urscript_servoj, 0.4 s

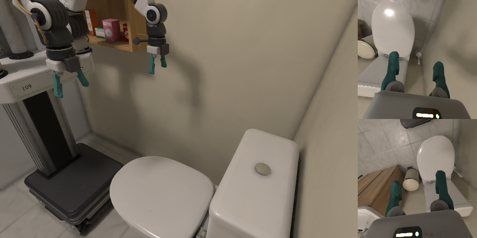R joints -18 8 -3 119 1 53 15, 392 -89 957, 0 0 -100, 0 100 0, 72. L joints 8 23 -1 103 0 54 -9, 468 240 933, 0 0 -100, 0 100 0, 72. Torso joints 602. Camera 927 -397 1228, -40 72 -57, 86 50 3
servoj([-0.3189, 0.1438, -0.0577, 2.0799, 0.0087, 0.9184, 0.2566]) # right
rq_move(0) # right
servoj([0.1369, 0.4093, -0.0132, 1.7981, 0.0068, 0.9345, -0.1533]) # left
rq_move(0) # left
set_torso([0.602])

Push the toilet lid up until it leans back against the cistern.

servoj([-0.3119, 0.1403, -0.0512, 2.0787, 0.0074, 0.9229, 0.2568]) # right
servoj([0.1310, 0.4052, -0.0190, 1.7976, 0.0096, 0.9392, -0.1544]) # left
set_torso([0.558])
